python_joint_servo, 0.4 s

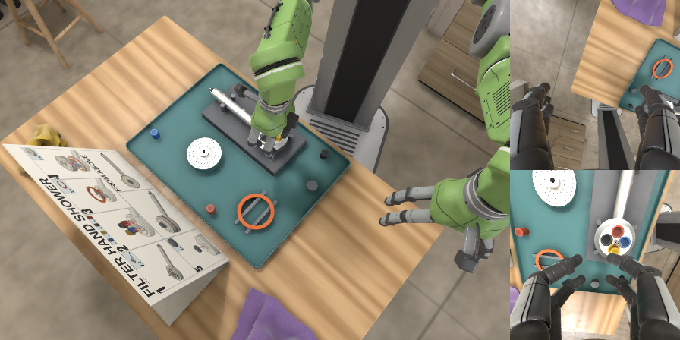R joints -9 -14 73 51 124 143 -36, 497 -134 136, 0 0 -100, -98 20 0, 35, tips 18 -25 146, 18 25 146, -18 24 147, -18 -23 147. L joints -1 35 57 26 107 162 -162, 631 189 295, 0 0 -100, 0 -100 0, 126, tips 18 74 147, 18 -74 147, -18 -74 147, -18 74 147. Torso joints 807. Base. Camera 869 -20 887, -35 -15 -92, -37 93 -1
right.servo_j([-0.152, -0.249, 1.282, 0.895, 2.157, 2.498, -0.629])
right.gripper.move(0.035)
right.move_thumb(0.018, -0.025, 0.146)
right.move_index(0.018, 0.025, 0.146)
right.move_middle(-0.018, 0.024, 0.147)
right.move_ring(-0.018, -0.023, 0.147)
left.servo_j([-0.017, 0.606, 1.000, 0.449, 1.870, 2.834, -2.825])
left.gripper.move(0.126)
left.move_thumb(0.018, 0.074, 0.147)
left.move_index(0.018, -0.074, 0.147)
left.move_middle(-0.018, -0.074, 0.147)
left.move_ring(-0.018, 0.074, 0.147)
torso.move(0.807)
base.move(0.000, 0.000, 0.000)

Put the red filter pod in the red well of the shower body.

right.servo_j([-0.052, 0.196, 0.964, 0.627, 2.346, 2.231, -0.904])
right.gripper.move(0.032)
right.move_thumb(0.018, -0.024, 0.146)
right.move_index(0.018, 0.024, 0.147)
right.move_middle(-0.018, 0.023, 0.147)
right.move_ring(-0.018, -0.024, 0.147)
left.servo_j([-0.017, 0.602, 1.007, 0.447, 1.868, 2.836, -2.826])
